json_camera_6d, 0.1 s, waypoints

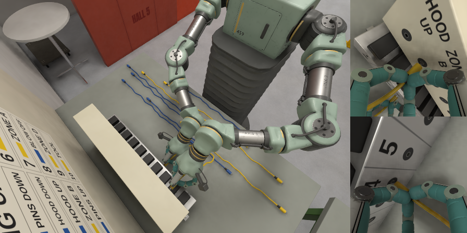R -32 209 787, -43 77 48, 57 -18 80, 3, tips 0 -6 128, 10 4 133, -10 5 133. L 3 238 611, -43 77 47, -57 17 -81, 3, tips 0 6 129, 11 -4 133, -10 -4 133. Base. Camera 839, -3 -48 -88
{"right": {"position": [-0.032, 0.209, 0.787], "rotation": [-0.697, -0.619, 0.361, 0.571, -0.176, 0.802], "gripper": 0.003, "thumb": [0.000, -0.006, 0.128], "index": [0.010, 0.004, 0.133], "middle": [-0.010, 0.005, 0.133]}, "left": {"position": [0.003, 0.238, 0.611], "rotation": [0.702, 0.615, -0.360, -0.566, 0.174, -0.806], "gripper": 0.003, "thumb": [0.000, 0.006, 0.129], "index": [0.011, -0.004, 0.133], "middle": [-0.010, -0.004, 0.133]}, "base": [0.000, 0.000, 0.000]}

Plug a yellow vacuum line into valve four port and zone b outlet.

{"right": {"position": [-0.032, 0.212, 0.781], "rotation": [-0.697, -0.619, 0.361, 0.571, -0.175, 0.802], "gripper": 0.000, "thumb": [0.000, -0.005, 0.129], "index": [0.001, 0.000, 0.125], "middle": [-0.002, 0.001, 0.126]}, "left": {"position": [-0.001, 0.240, 0.606], "rotation": [0.702, 0.615, -0.360, -0.565, 0.174, -0.806], "gripper": 0.000, "thumb": [0.000, 0.005, 0.128], "index": [0.002, -0.001, 0.126], "middle": [0.000, 0.000, 0.125]}, "base": [0.000, 0.000, 0.001]}
